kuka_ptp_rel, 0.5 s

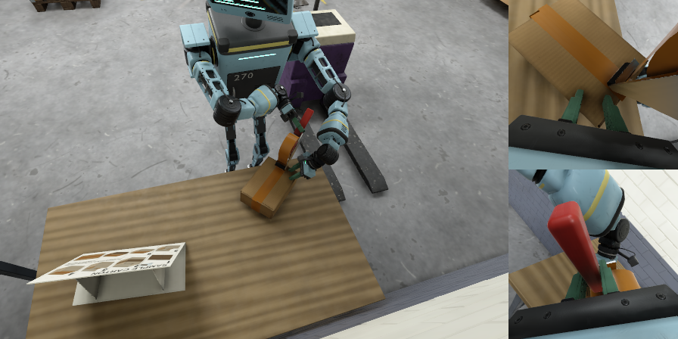R joints 99 -5 -108 113 7 -99 52, 421 133 262, 91 28 -29, 40 -49 78, 22. L joints 86 19 -81 56 108 -73 -80, 554 56 120, -19 -54 -82, -94 34 0, 35. Torso joints 485. Base. Camera 1065 -351 1115, -49 21 -84, 30 95 5

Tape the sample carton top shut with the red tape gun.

R: PTP_REL {A1 -2.21, A2 -8.14, A3 -1.71, A4 -5.23, A5 -0.69, A6 -4.76, A7 -1.74}
R: GRIP(0.2)
L: PTP_REL {A1 -0.12, A2 -0.07, A3 -0.02, A4 -0.16, A5 0.02, A6 0.01, A7 -0.11}
L: GRIP(35.9)
